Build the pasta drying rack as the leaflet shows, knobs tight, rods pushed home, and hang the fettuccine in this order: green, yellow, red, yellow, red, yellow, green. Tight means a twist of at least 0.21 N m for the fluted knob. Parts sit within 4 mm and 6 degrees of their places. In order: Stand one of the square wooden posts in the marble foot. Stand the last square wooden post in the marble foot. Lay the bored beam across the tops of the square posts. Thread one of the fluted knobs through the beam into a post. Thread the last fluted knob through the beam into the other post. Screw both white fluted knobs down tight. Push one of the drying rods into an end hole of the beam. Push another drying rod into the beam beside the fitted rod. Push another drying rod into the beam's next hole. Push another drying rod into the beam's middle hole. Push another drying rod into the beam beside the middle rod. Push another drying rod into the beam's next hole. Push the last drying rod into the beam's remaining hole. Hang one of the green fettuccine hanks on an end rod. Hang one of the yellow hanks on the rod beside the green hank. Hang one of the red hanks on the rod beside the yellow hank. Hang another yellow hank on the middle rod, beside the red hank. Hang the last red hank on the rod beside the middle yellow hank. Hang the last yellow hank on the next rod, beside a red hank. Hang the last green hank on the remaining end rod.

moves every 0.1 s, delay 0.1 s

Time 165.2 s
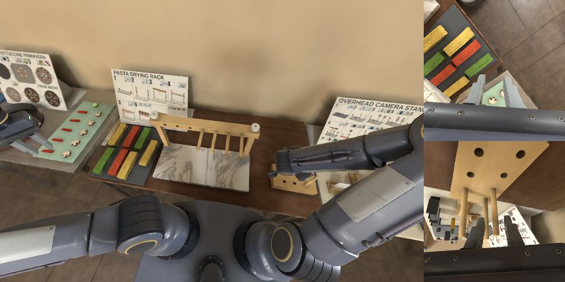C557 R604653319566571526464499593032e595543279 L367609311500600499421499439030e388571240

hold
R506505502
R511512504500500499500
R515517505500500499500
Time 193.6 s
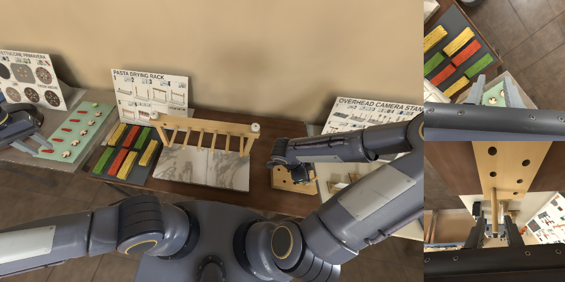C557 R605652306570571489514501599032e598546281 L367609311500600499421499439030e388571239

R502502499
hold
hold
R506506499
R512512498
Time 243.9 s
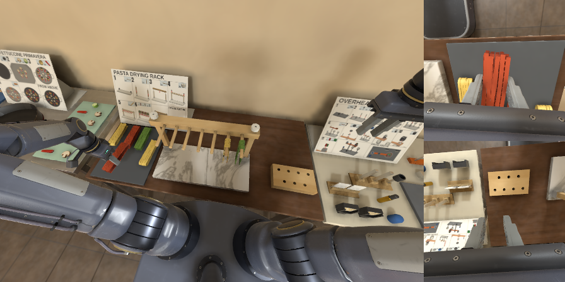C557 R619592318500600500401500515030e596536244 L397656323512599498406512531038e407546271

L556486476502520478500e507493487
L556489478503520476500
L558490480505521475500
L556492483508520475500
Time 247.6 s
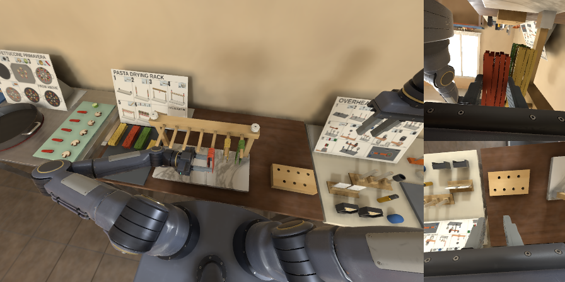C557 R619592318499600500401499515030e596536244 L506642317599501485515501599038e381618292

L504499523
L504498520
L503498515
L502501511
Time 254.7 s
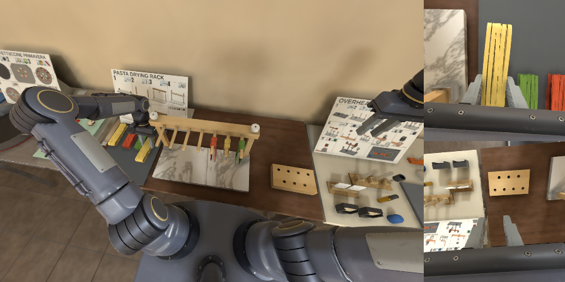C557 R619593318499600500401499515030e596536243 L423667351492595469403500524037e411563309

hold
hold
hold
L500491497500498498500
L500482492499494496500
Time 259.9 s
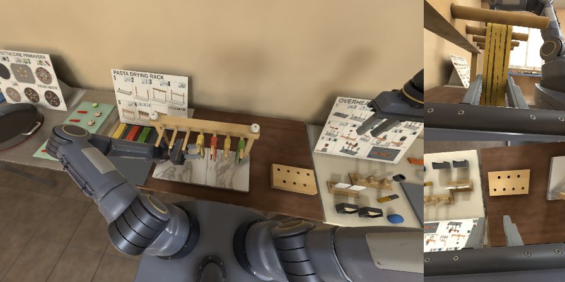C557 R619592318499600500401499515030e596536243 L494640329594468485485500401037e395599313

L500503499
hold
hold
hold
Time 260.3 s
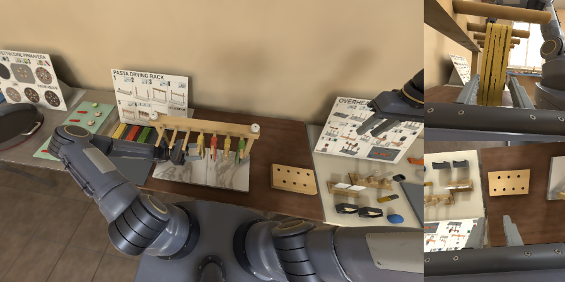C557 R619592318499600500401499515030e596536243 L495641330594468485485500401057e395601313

hold
hold
hold
hold
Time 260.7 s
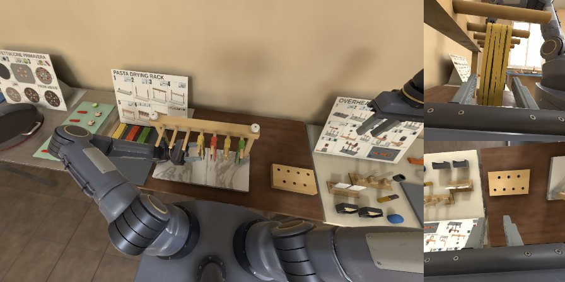C557 R619592318499600500401499515030e596536243 L495641330594468486485500401058e395601313

L491499498
L482500498
L477500499
L474499501
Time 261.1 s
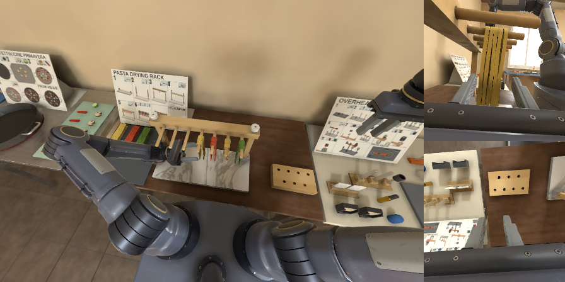C557 R619592318499600500401499515030e596536243 L490641329594468486485500401058e394599312

L474499500
L476500497500500500494
L476501490499499502500
L474501484498499506500
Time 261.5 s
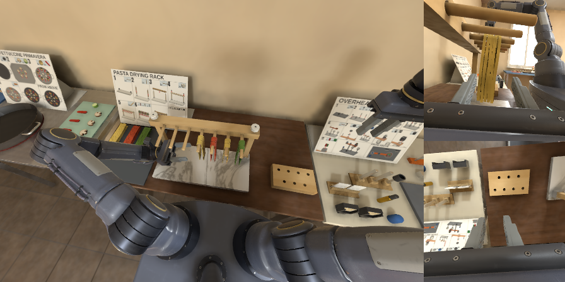C557 R619592318499600500401499515030e596536243 L479641329594469486485500401058e391596307

L465502483494498512504
L455505485490497519515e498457469
L450507491487495523500
L448508497486493526500
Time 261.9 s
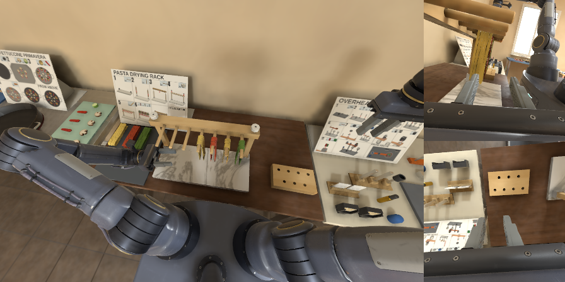C557 R619592318499600500401499515030e596536244 L462643322599489493491486401052e389582296

L450508504485491527500
L452508509484490526503
L455508514485488526488
L458508518486486526500
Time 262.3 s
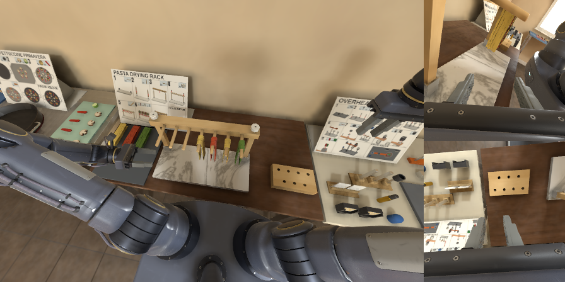C557 R619592318499600500401499515030e596536244 L440646325596528505515464408067e396563287

L461507522487484525500
L461507526487482525500
L464507528488482524500
L463507532489480524500
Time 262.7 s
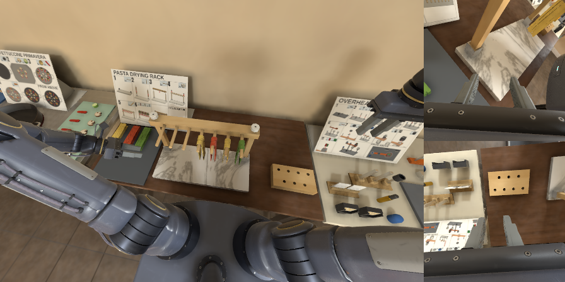C557 R619592318500600500401500515030e596536244 L423650335576562517551459425052e405552285

L464506535491479524500
L464505537492478524500
L463506541494477523500
L463508543496477522500
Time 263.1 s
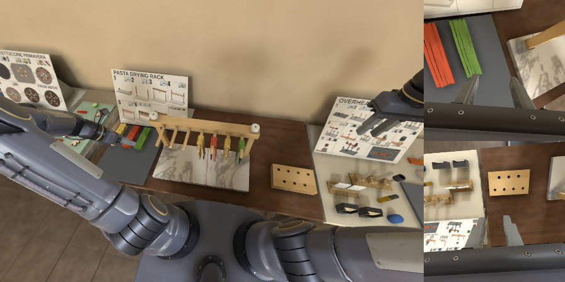C557 R619592318500600500401500515030e596536244 L407653351543587526583473451052e412548288

L465513542498479519500e507508525
L470517536499483516500e505513528
L479519523499488511500
L490518511500494507500
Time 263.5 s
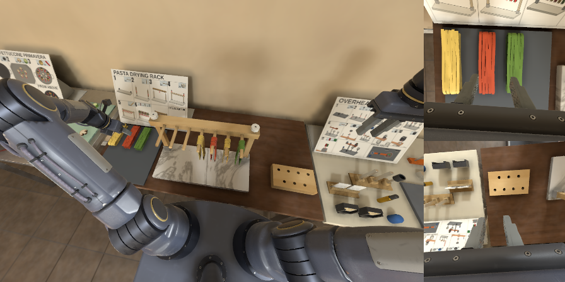C557 R619592318500600500401500515030e596536243 L393659368511595530597495478052e415550298

L497511502
L500503499500499501500
hold
L501500499
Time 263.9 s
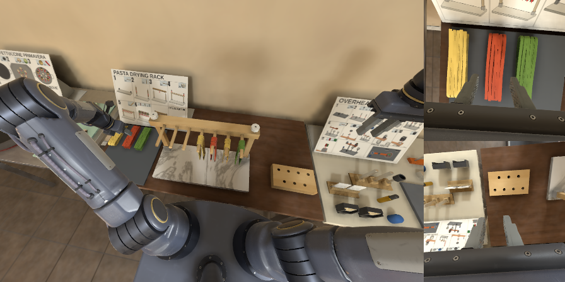C557 R619592318500600500401499515030e596536243 L391662369506595530598499482052e416553302

hold
hold
L501506500
L501514500
L500521500
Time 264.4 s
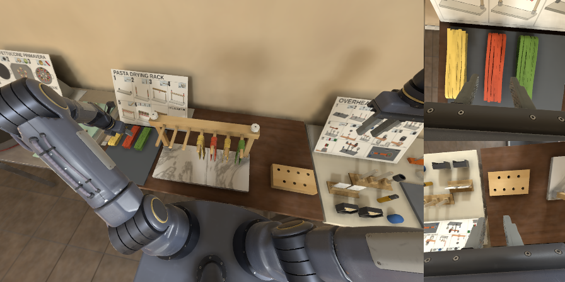C557 R619592318499600500401499515030e596536244 L392664370506595530598499482052e416553303

L500524500501499500500
L501523500
L501518499
L500512499
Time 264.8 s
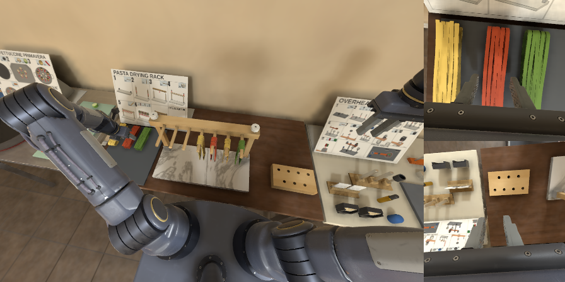C557 R619592318499600500401499515030e596536243 L392674370506595530599499483052e413559307

L500508499
hold
hold
L500499499500500500481
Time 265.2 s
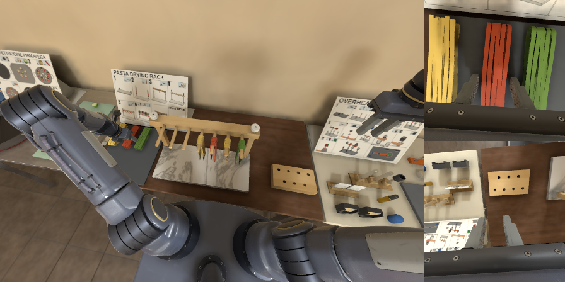C557 R619592318500600500401499515030e596536243 L392677370506595531599499483052e412561308

hold
hold
hold
hold
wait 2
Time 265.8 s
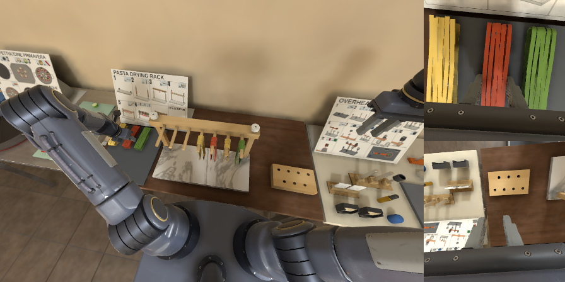C557 R619592318499600500401499515030e596536243 L392678370506595531599499483038e412561308

L500493499
L500486499
L500479499
L501476500
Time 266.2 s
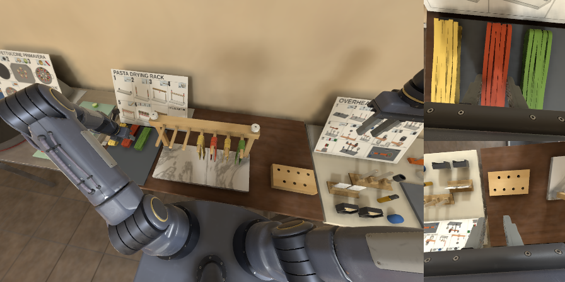C557 R619592318500600500401499515030e596536243 L392674370506595531599499483038e413560307

L501480499
L500487499
L500493499
L500497499
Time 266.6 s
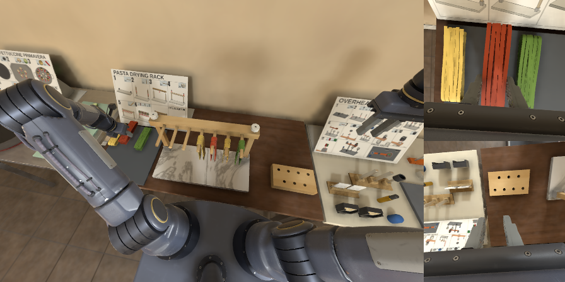C557 R619592318500600500401499515030e596536243 L392667370506595531599499483038e415555304

hold
hold
L503492496500502498500
L506484489500504496500
L512480476501507493500
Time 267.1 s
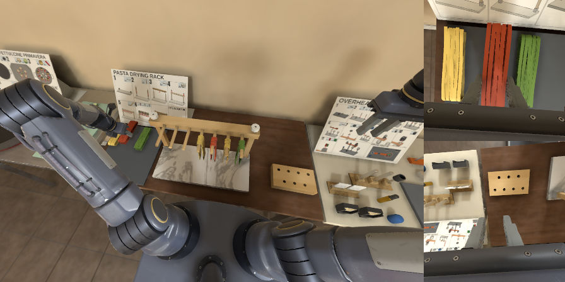C557 R619592318499600500401499515030e596536243 L392665369507595530598498482038e415554303

L519481464501511490500
L524484456501514488500
L526488452502516485500
L527491450503518483500
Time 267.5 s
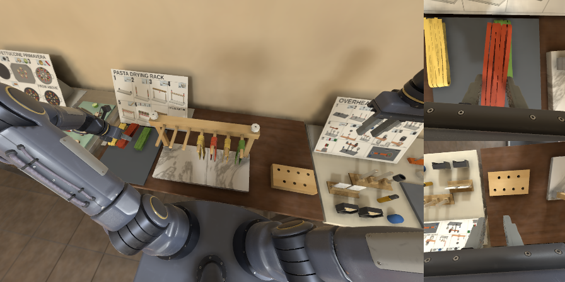C557 R619592318499600500401499515030e596536244 L400658356524593529594486467038e414548291

L528492450504520481500
L528492450506521479500e487503483
L529492450507521478500e485507486
L529492452508520478500
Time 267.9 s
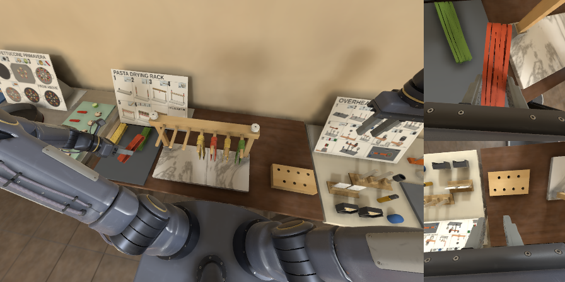C557 R619592318499600500401499515030e596536244 L410654337551582525577469445038e410547282

L531492454510519477500
L532491455511518476500
L534491456512517476500
L537490461513516477500
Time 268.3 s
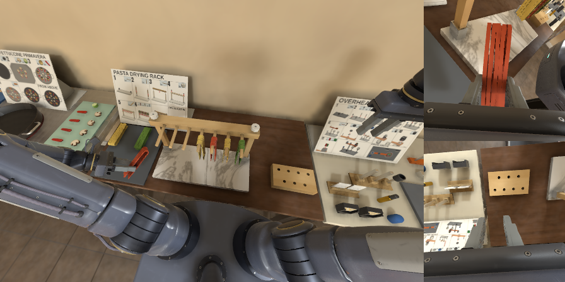C557 R619592318499600500401499515030e596536244 L425650315583554514541458419038e403551278

L541489466513515476500
L545489474513513476500
L548489482513511476500e478529506
L550488493513509477500e479533510
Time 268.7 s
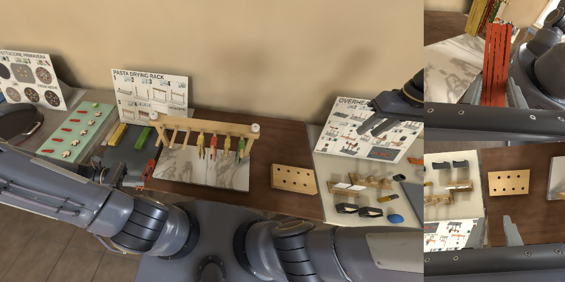C557 R619592318499600500401499515030e596536244 L442646301598520502509467406038e396560279

L549489502512507479500
L549490509511506480500
L548491513510504481500
L543492518509503484500
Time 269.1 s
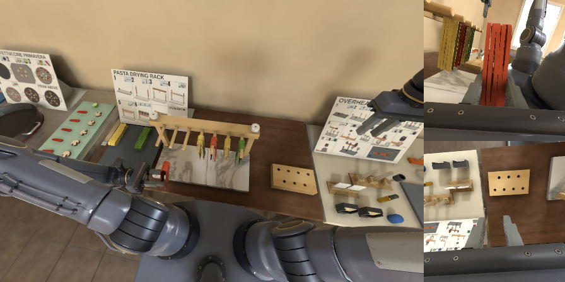C557 R619592318499600500401499515030e596536244 L463642301599488491489486402038e387576286

L535494522507502487500
L522497520504501492500
L511499516502500496500
L504499509
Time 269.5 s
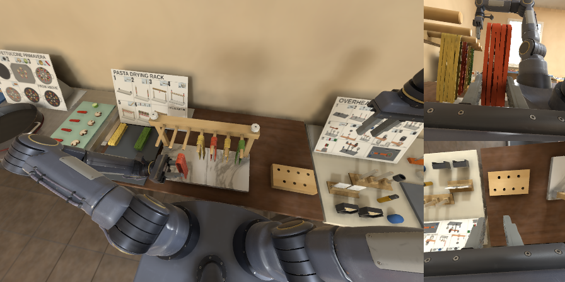C557 R619592318499600500401499515030e596536243 L478639309594469485484500401038e387591298

hold
L500500500500499500500
hold
hold
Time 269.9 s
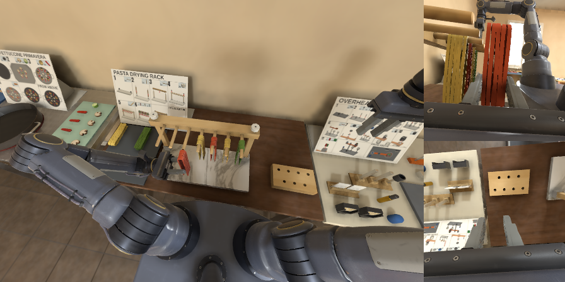C557 R619592318500600500401499515030e596536244 L479639312594468485484500401038e387593299

hold
L499501502500501500500
L498502506
L499501508500501500500
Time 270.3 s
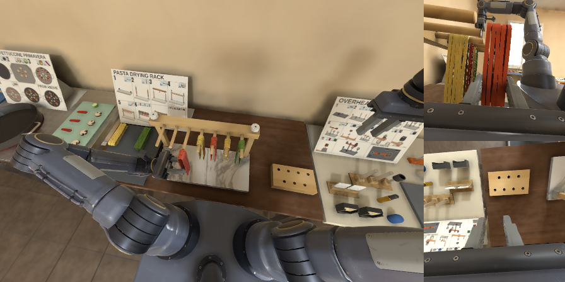C557 R619592318499600500401499515030e596536244 L479639313594468485484500401038e387593300

L500500508
L501499507
L502499507e500504501
L501499504e499502500
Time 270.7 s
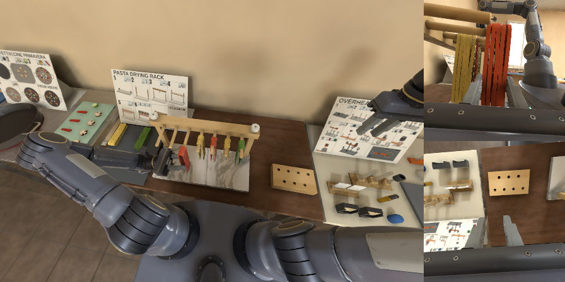C557 R619592318499600500401499515030e596536244 L479640317593468484483500401038e388593302

hold
hold
hold
L501499507
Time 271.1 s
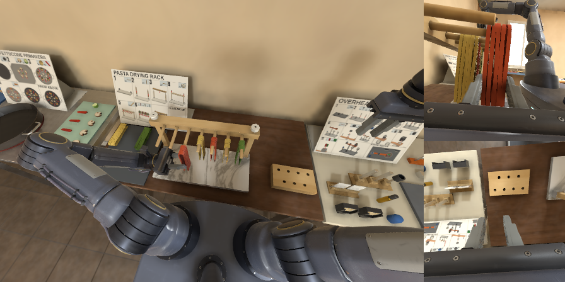C557 R619593318499600500401499515030e596536244 L479640318593468484483500401038e388594302

L503499515
L504499520
L504498521
L504498519
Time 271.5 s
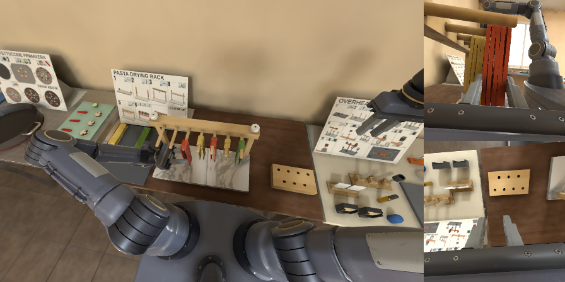C557 R619593318499600500401499515030e596536244 L480640325593468484483500401038e389595304

L503499515
L502501511
L502503508
L501504504
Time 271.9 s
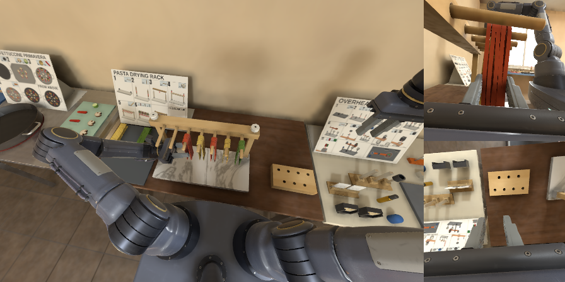C557 R619593318499600500401499515030e596536243 L481640331593468484483500401038e392596308

L500504500500500500520
hold
hold
hold
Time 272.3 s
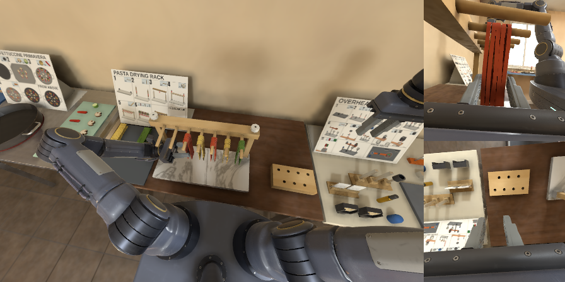C557 R619593318499600500401499515030e596536243 L482641332593468484483500401049e392598309

hold
hold
hold
hold
L491499498
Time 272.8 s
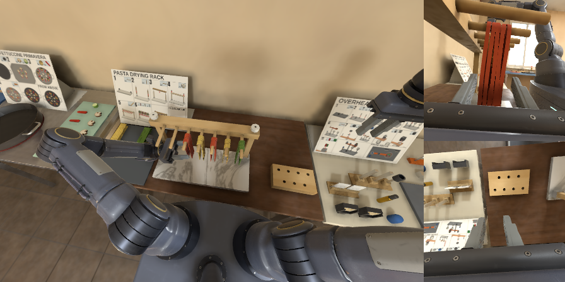C557 R619593318499600500401499515030e596536243 L481642332593468484483500401058e392598309

L482499498
L476499499
L476500500500500500495
L476500495
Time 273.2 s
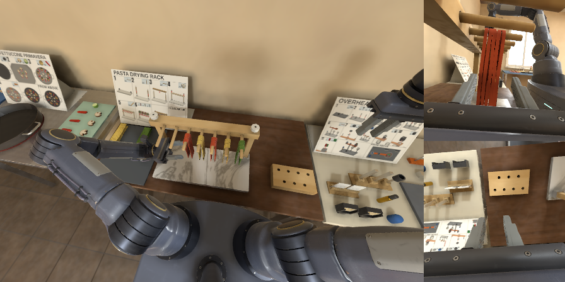C557 R619593318499600500401499515030e596536243 L474641332594468484483500401058e391596306

L477499490500500501500
L471496485497501505505
L464493484494503511500e497469478
L456488490491503517500
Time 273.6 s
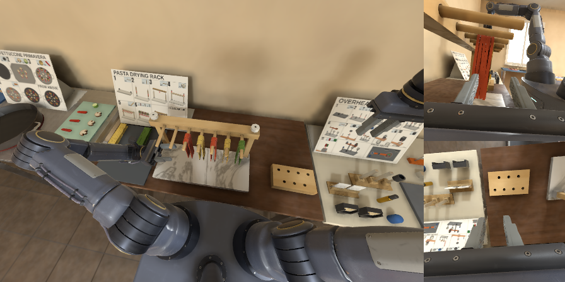C557 R619593318499600500401499515030e596536243 L462641327595473485483496402053e388592301

L452485498488503521500
L450484503486502524500
L452485507485500526500
L453487511484498528500
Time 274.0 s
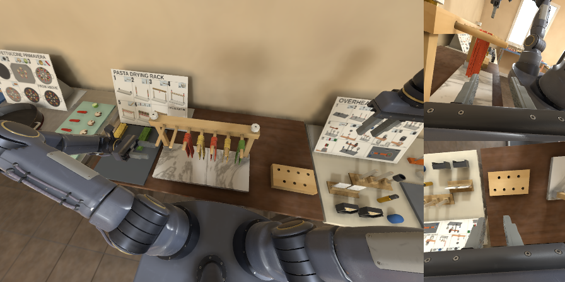C557 R619592318500600500401499515030e596536244 L441634327599503484485471405053e392572292

L455491513484497528500
L457496518484495527500
L459502523485492527500
L461506526487490528500
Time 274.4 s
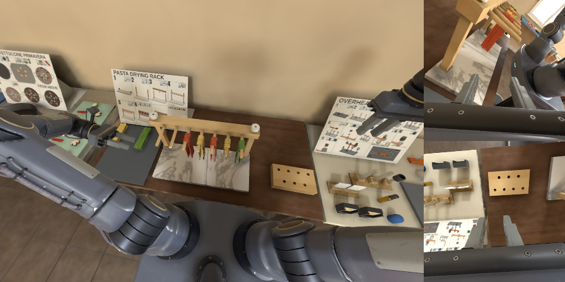C557 R619592318499600500401499515030e596536244 L421631334591538485508447415053e400560291

L463509529487489528500
L465512532488488528500
L467516533490486527500
L468518535491484528500e507505517
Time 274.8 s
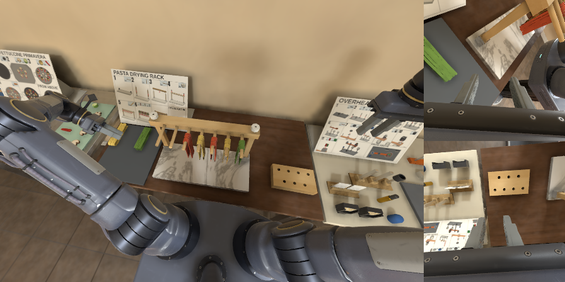C557 R619592318500600500401499515030e596536244 L405635347571570488545443431053e404559296

L468519536492483528500
L468521538494483527500
L468523540496482526500
L468525541498482525500
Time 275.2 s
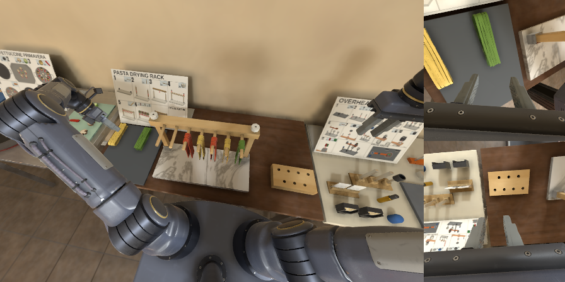C557 R619592318500600500401500515030e596536243 L391644363540591493580461454053e408562304

L468527541500482524500
L471530538501485521500
L475531533502488517500
L484527522502491512500
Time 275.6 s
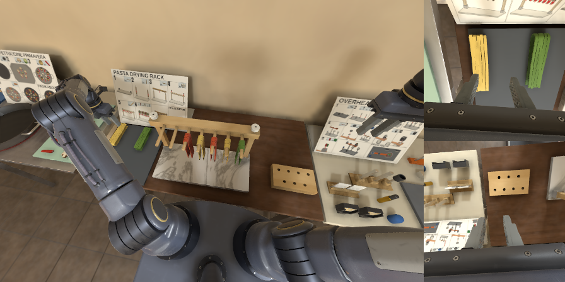C557 R619592318500600500401499515030e596536243 L377656379510599498597489476053e412571316

L492521511501495507500
L498511504501498503500
hold
hold
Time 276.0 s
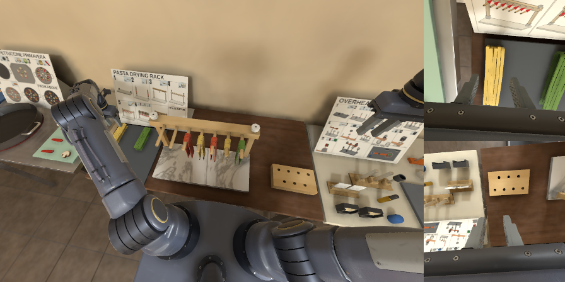C557 R619592318500600500401499515030e596536243 L373663383502600499599498483053e413578322

hold
L501506500
L501514500
L500521499501499501500
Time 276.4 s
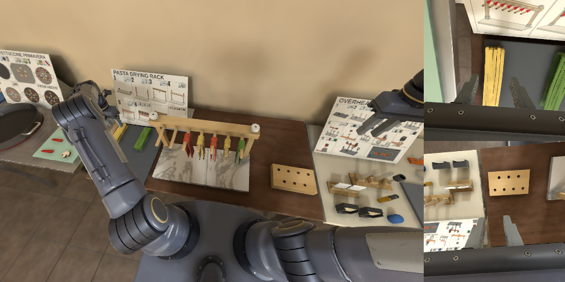C557 R619592318499600500401499515030e596536243 L373665384502600500599498483053e413579322

L500525499
L500523499
L500518499
L500512499
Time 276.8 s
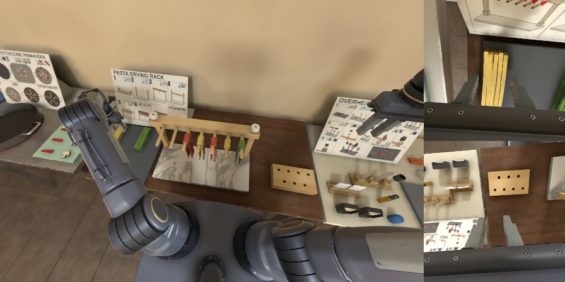C557 R619592318499600500401499515030e596536243 L373674384501600500599499484053e412583324

L501507499
L501503499
hold
hold
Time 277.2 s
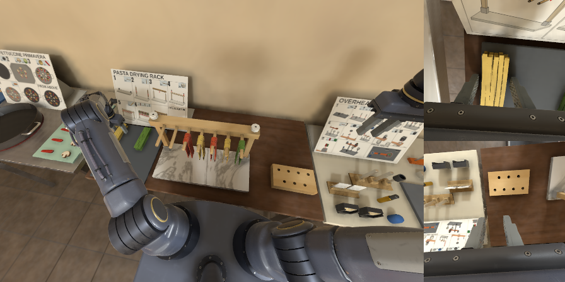C557 R619592318500600500401499515030e596536243 L373678384501600500599499484053e412586324

L500499499500500500481
hold
hold
hold
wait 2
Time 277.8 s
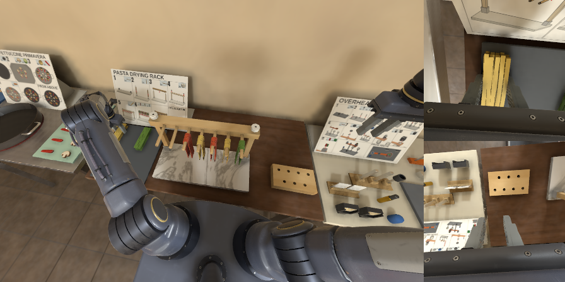C557 R619592318500600500401499515030e596536243 L373678384501600500599499484038e412586324

L500498499
L500493499500500500495
L500486499
L501479499
L501476499
